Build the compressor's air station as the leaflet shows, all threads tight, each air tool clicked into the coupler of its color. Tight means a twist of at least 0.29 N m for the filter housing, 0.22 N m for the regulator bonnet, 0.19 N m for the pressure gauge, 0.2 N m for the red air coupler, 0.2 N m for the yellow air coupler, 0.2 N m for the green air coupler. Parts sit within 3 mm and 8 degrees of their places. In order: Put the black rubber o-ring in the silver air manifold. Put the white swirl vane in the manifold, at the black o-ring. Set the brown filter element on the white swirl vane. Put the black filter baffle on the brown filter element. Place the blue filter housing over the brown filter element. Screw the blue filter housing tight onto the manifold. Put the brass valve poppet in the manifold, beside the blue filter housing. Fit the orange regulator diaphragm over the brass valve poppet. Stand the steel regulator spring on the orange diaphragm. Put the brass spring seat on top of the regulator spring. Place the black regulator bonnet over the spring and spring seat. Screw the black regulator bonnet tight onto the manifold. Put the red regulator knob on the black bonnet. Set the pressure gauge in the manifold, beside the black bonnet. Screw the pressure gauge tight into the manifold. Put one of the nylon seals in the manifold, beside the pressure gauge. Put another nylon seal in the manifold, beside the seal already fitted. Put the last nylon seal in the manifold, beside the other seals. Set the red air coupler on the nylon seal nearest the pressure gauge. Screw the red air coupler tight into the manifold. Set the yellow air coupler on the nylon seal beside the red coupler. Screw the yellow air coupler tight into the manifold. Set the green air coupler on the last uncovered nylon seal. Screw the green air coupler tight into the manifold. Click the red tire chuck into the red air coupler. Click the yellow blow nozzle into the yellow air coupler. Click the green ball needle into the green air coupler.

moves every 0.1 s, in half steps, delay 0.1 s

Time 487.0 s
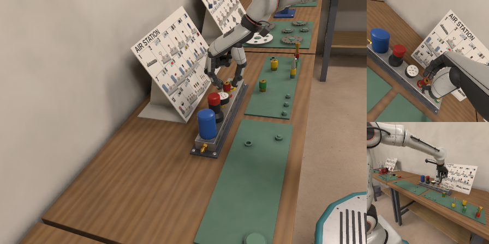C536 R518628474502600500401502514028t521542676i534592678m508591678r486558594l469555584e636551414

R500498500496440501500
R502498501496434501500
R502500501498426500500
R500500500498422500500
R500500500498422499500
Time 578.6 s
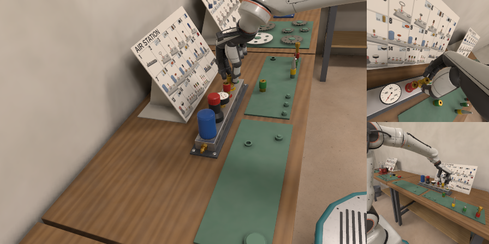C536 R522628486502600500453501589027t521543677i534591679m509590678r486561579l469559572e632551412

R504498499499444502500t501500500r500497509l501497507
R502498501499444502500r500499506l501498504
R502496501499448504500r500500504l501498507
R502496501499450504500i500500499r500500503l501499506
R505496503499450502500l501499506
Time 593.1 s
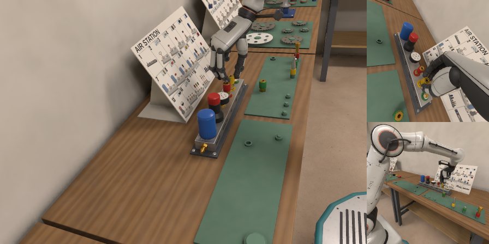C536 R523628485501600501407501463020t522546677i534587678m509587678r486557594l470556584e625557429

Rt501517495i499492498m500493497r500500496l500500496
Rt502524491i498489496m499489495r500500496l501500496
Rt502518495i499492498m499492497r500500496l501501496
Rt502518495r500500496l501501496
Rt502521493i498491497m500491496r499500496
Rt502520494r499501496l500501497
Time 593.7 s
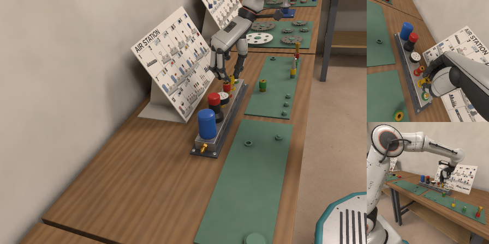C536 R523628485501600501407501463016t521548676i534586678m508585677r487557588l470557579e625557430

Rt503522493i498490497m500490496r500501496l500501497
Ri499491497m500491496r500501496l500501497
R501496498500514502500t502520494m500492497r500501497l500501497
R501496498500542502500t502522493i498490497m500490496r499502497
R501496498500564500500t503525491i498489496m499489495
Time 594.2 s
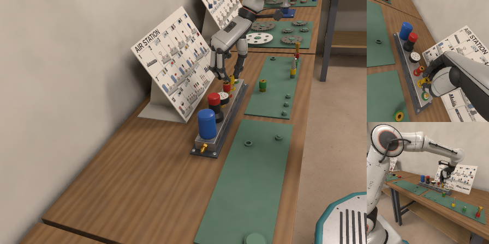C536 R523628485501600501406501467016t521548676i534585678m509585677r486558582l469558574e626557429

R501496498500568500500t503526491m499488495r499502499l500501499
R501498498502566501500r500502499
R501498498504560501500r500502499
R501496498502556501500
R500496498502550500500
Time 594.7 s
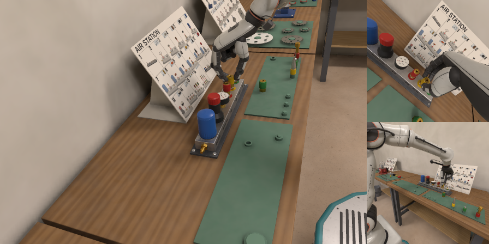C536 R523628485501600499403502525015t521549676i534585677m509585677r486561580l469560572e635551417

R500496498502544500500
R500496500504540499500
R500496500502538500500
R502496500502536500500t506526491
R502496500502536500500
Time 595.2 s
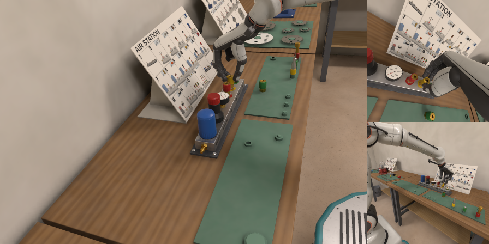C536 R522628485501600499421502561015t519549676i534584677m509586678r486561579l469560572e637550412

R500496502502532500500
R500496502502518500500t507523492i498491497m499488495
Rt509526491i497490497m499487494
R502496501
hold
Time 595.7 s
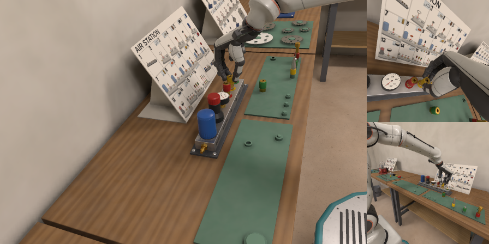C536 R522628485501600499436501577015t518549676i534584677m508586678r486561579l469560572e637550411

R502496501500506500500
R502496501500518500500
R502496501502528500500
R500496502502532500500
R500496502502530500500t511526491
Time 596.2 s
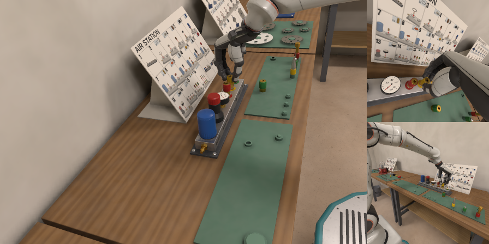C536 R522628485501600499445501583015t518549676i534584677m508586677r486561579l469560572e636550411

hold
R503496503
hold
R503496503500502500500
Rt513526491m500487494
hold
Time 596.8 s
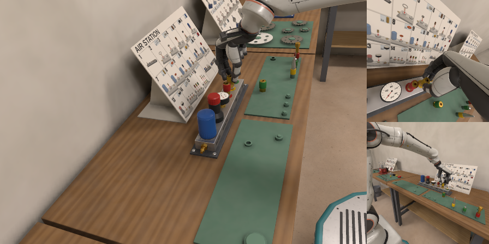C536 R522628485500600500456500590014t518549676i534584677m508586677r486561579l469560572e634551411

Rt508516495i498494498m500492497
Rt501503500i500499500m500499500
Rt499499500i500501500m500501500
Rt500499500i500502500m500502500
Rt500499499
Rt500499499i500502500m500503500
Rt500497500i500504500m500503500
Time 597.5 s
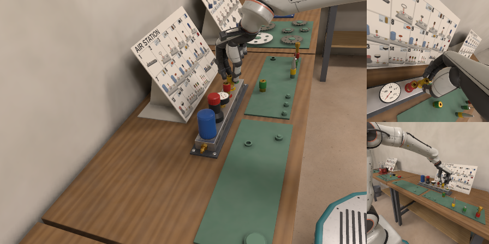C536 R522628486500600500457500590020t517545676i534586678m508588678r486561579l469560572e634551411

Rt500497500
Ri500501500r500500501l500500501
Rt502499500i500501500r500499502l500499502
Rt503499500r500497509l501497507
Rt503500500r500498506l501497509
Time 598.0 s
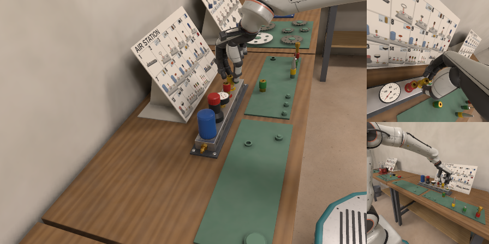C536 R522628486500600500457500590027t518542676i534590678m508591678r486560581l468559574e634551411

Ri500501500m501501500l501499505
Rr500498505l500500502
R502498500500490500500t501500500l501500502
R502498500500466500500
R504498499498448499500r500500503l501500502
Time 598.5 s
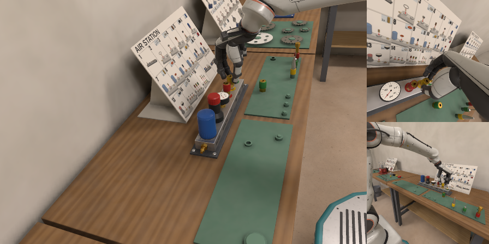C536 R522628486501600500451501587028t521542676i534591678m509592678r486556591l469557582e634551411

R504498501498444500500r500501502l500499502
R502498501500448502500
R502498501500448502500
R502498501499462502500l501500501
hold
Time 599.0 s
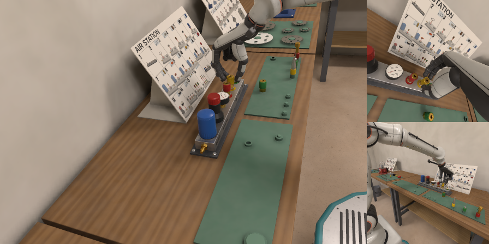C536 R522628485502600501415501553028t521542676i534591678m509592678r486557594l469556584e637550412

hold
hold
Rt500502500i500498500m500497500
Rt500504500i500496500m500495500
Rm500495500
Rt500503500i500496500m500495500
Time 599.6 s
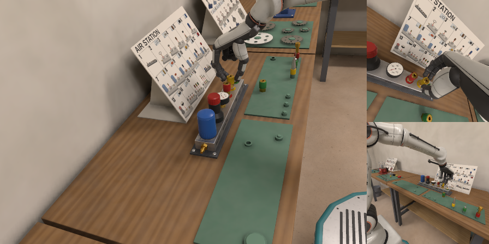C536 R522628486501600500414501551024t521544676i534589678m509589678r486557594l470556585e637550413

Rt500503500i500496500m500495500
Rt500498500i500496500m499500500
Rt501505498i499498499m499497498r500500499l500500499
Rt502516495i498494497m499492496r500500496l500500496
Rt502523493i498491496m500489495l501500496
Rt501517496i499492498m500492497r500500496l501501496
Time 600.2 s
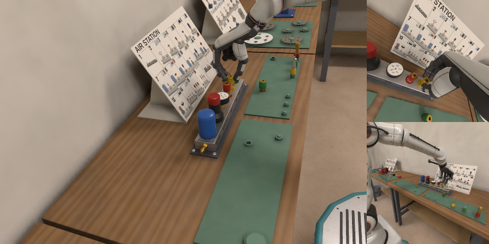C536 R522628486501600500414501551017t522547675i534585677m508584677r486557591l470556582e637550413

Rr500500496l501501496
Rr500500496
Ri498492497r500501496l500501497
Rr500501496l500501497
hold
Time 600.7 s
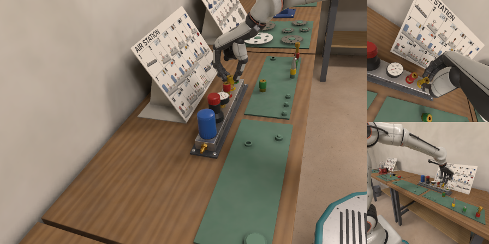C536 R523628486501600500414501551016t522548676i534585678m509585678r486557585l470558577e637550413

Rr499501496l500501497
R502498500500502500500
R502498500500516500500
R501498498500528500500r500502499l500501499
R502498500500524502500t502517494m500491496r500502499
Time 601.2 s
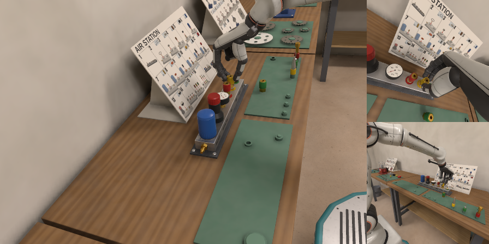C536 R522628485501600499418501557016t520548676i534585677m509585678r486558581l469559573e637550413

R502496500502514500500t504519493i498491497m499489495r500502499
R500496500502510500500t505521493m499488495r499502499
R500496500500510500500t505523492i498489496m499487494
R502496501500510500500t506523492
R502496501500512500500
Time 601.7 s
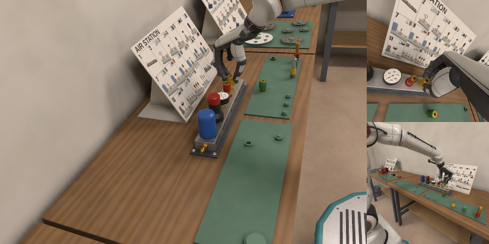C536 R522628485501600499426501568015t518548675i534584677m508585678r485561579l469560573e637550411

R502496500502512500500
R502496500502510500500
R502496501500510500500
R502496501500510500500t508523493
R502496501500510500500
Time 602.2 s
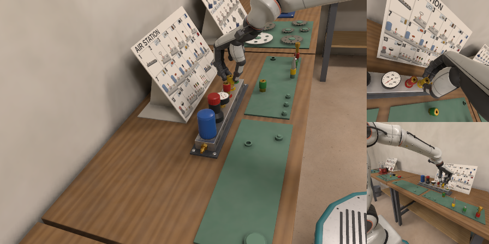C536 R522628485501600500433501574015t517548675i534584677m508585677r485561579l469560573e637550411

R502496501500512500500t509523492
R502496501500512500500
R502498500500510500500
R502498500500510500500t510523492
R502496501500512500500
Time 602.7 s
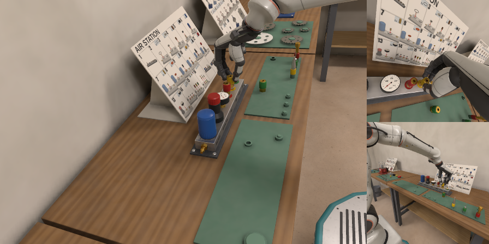C536 R522628486500600500440501580014t517549675i534584677m508585677r485561579l469560573e636550411

R502496501500512500500
R502496500502512500500t512523492
R500496500502512500500
R500496500500512500500
R500496500500510500500
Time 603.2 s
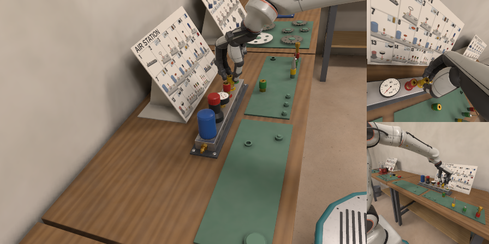C536 R522628486500600500448500586014t517549675i535584677m508584677r485561579l469560573e636550411

R500496502500510500500t514523492
R502496501500512500500
R502496501500512500500
hold
Rt515524492i496489497
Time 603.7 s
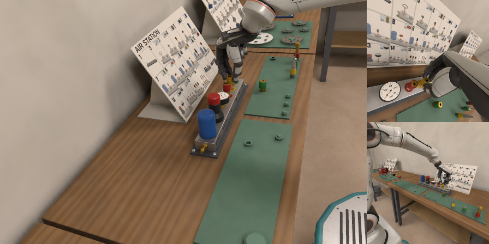C536 R522628486500600500456500590014t517549675i535584677m508584677r485561579l469560573e634551411

hold
hold
R500498500500506500500t516524492i497489496
R500498500500508498500
R502498500500510498500t517525491
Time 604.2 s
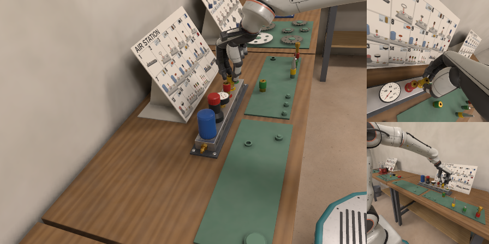C536 R522628486500600500457500590014t517548675i534584678m508583677r485561579l469560573e634551411

R502498500500510500500
R502498500500508500500
R502498500500508500500
R500498500500510500500t518525491i497487495
R500498500500510500500
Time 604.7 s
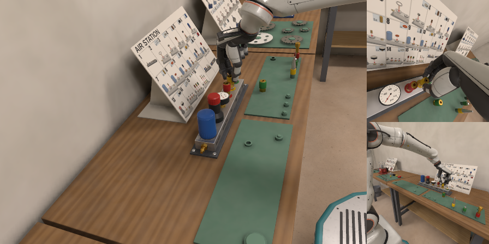C536 R523628486500600500463500593014t518548675i534585678m508582676r485561579l469560573e633551411

R498498500500508500500
R498498499500508500500m500492497
R498498499500510500500
R498498499500510500500
R498498499500508500500
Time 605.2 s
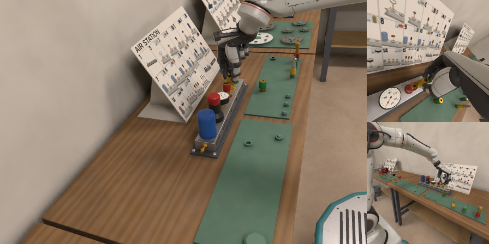C536 R523628486500600500470500595014t518548676i534585677m509581676r485561579l469560573e632551411

R498498499500508500500
R498498499500508500500
R498498499500508500500
hold
hold
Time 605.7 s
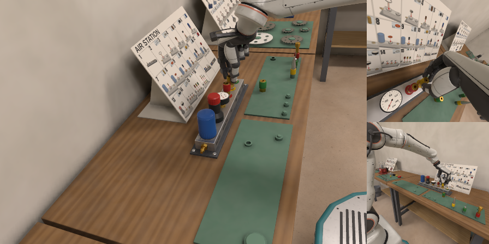C536 R523628486500600500475500597014t521548676i534585677m509582677r485561579l469560573e631552412

Rt511519493i497489496m500494497
Rt504507498i499496499m500498499
Rt500499500i500501500m500501500
Rt500499500m500501500
Rt501499500i500502500m500502500
Rt501499500i500502500m500502500
Rt501495500i500506500m500507500r500499502l500499502
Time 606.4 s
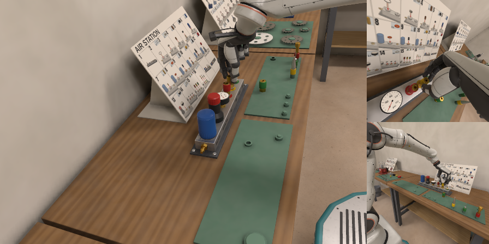C536 R523628486500600500476500597019t520545676i534587678m508584677r485561579l469560573e630552412

Rt501494500i500504500m500509500l500500504
Rt501496500r500497508l501498505
Rm500503501r500498505l502497508
Rr501496506
Rr501498505l501498504
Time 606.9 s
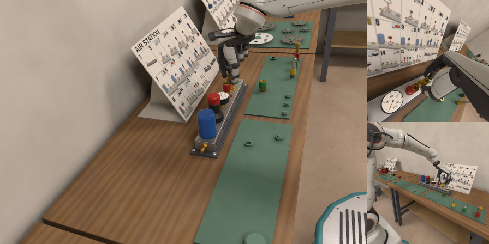C536 R522628486500600500476500597032t522540676i534592678m508593677r486558586l469557579e630552412

Ri499501500l500500502
Rr500500503l500500502
Rr499501502
R502498500500496500500r499501502
R502498500500490500500
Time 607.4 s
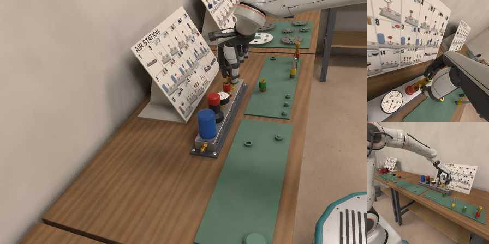C536 R522628486500600500476500597032t522540676i533593678m508593678r486556592l469556584e630552412

R502498500498484500500r500501501
R502498500498478500500
R502498500500474500500
R501498498500472502500
R502498500500472502500
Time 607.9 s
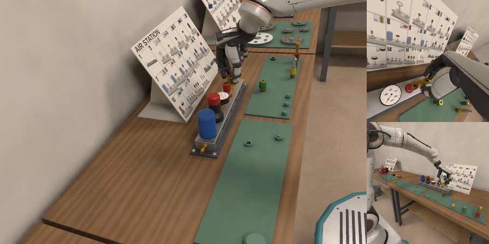C536 R522628486501600500460501592032t522540676i533593678m508593678r486557594l469556584e633551411

R502496500500472502500
R502498500499472502500
R502498500498472500500
R502498500498472500500
R502498500500474502500
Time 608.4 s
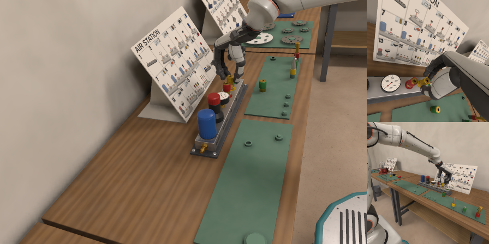C536 R522628485501600500437501577032t522540676i533593678m508593678r486557594l469556584e636550411

R502498500500474502500
R501498498499472502500
R500498500499474502500
R502498500498476500500
R502498500498480500500
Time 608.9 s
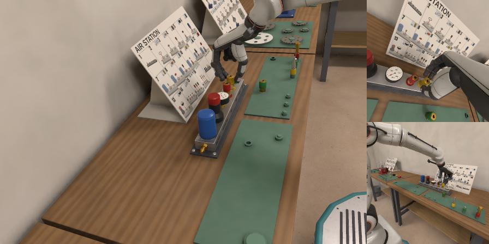C536 R522628485501600500419500559032t522540676i533593678m508593678r486557594l469556584e638550412

R502500500498488500500
R502500500
R502498500500498502500
hold
Rt500503500i500496500m500495500
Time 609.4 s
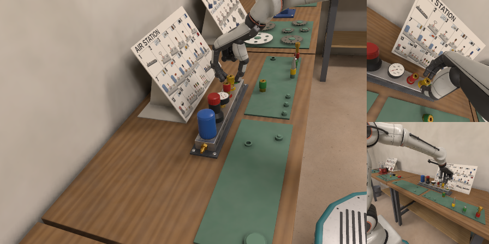C536 R522628485501600500413501550032t522540676i533593678m508593678r486557594l469556584e637550413

hold
Rt500503501i500496500m500495500
Rt499502501i500496500m500495500
Rt499503500i500496500m500495500
Rt500505500i500496500m501500500
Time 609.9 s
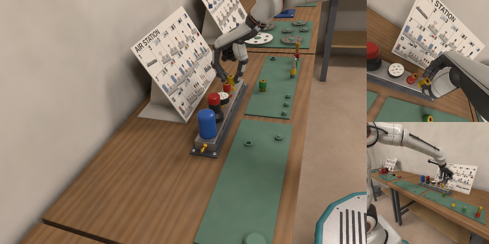C536 R522628485500600500413500550024t522543677i533588678m508588678r486557594l469556584e637550413

R501500498t500505500i500496500
Rt500499500i500496500m500501499
Rt500502499i501500500m500498499
Rt501511497i499497499m499493498r500500498l501500499
Rt502520494i498493497m499490496r500500496l501501496
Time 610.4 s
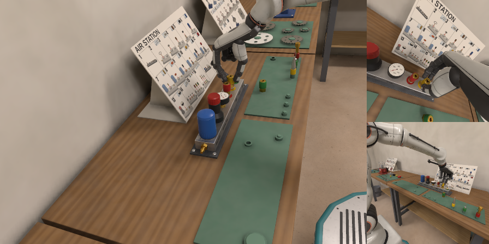C536 R522628485500600500413500550019t521546677i534583678m509588678r486557594l469556584e637550413

Rt502520494i498492497m499490496r500500496
Rm500490496r500500496l501501496
Rt502519494r500500496l501501497
R502498500500510500500r500501496l500501497
R502498500500524498500m500489496r500501496l500501497
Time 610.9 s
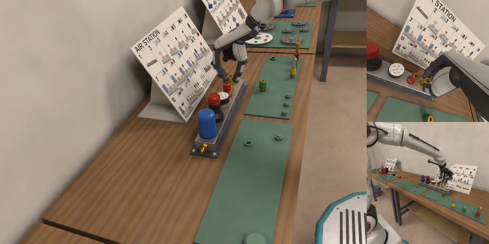C536 R522628485500600500414500551015t521548676i533582677m509587678r486557587l470558578e637550413

R500498500500526500500
R500498500500520500500t503521493i499492497m499487495r500501496l500501497
R502498500500514500500t504524492i499492497l500501497
R502498501500510500500t505525492i498491497m499485494r499501497l500501497
R502498501500510500500t506526491r499502498
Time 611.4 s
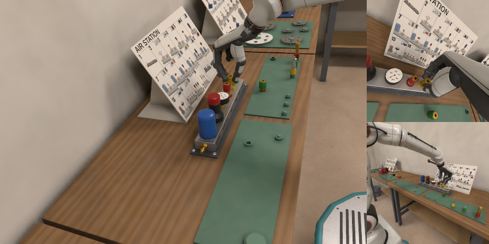C536 R522628485500600499424501565014t518548676i534581677m509588678r486559582l469559574e637550411

R502498501500510500500m499485493
R502498501500510500500t507526491r500502499
R502498501502510500500
R502498501501512498500
R502498501500512498500
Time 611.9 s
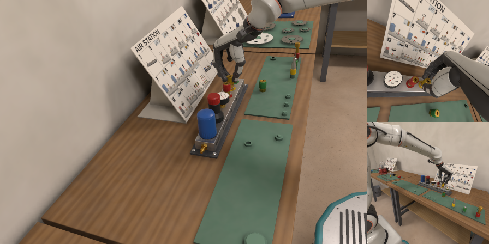C536 R522628485500600500430500572014t517549676i533581677m509588678r486561580l469560573e637550411

R502498501500512500500
R503500503500510500500t510526491m499484493
R503500503500510500500
R503500503500512500500
R503500503500512500500
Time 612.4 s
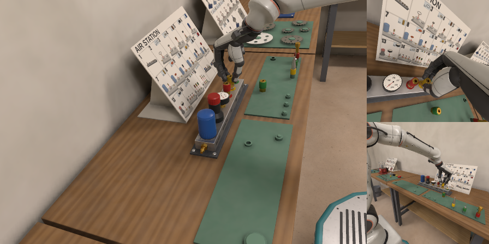C536 R521629485500600499437501578014t517548676i533580677m509588678r486561580l469560573e637550411

R503500503500512498500
R503500503500512498500t512527491m499483493
R502500501502512500500
R505500503502512500500
R505500503500512500500
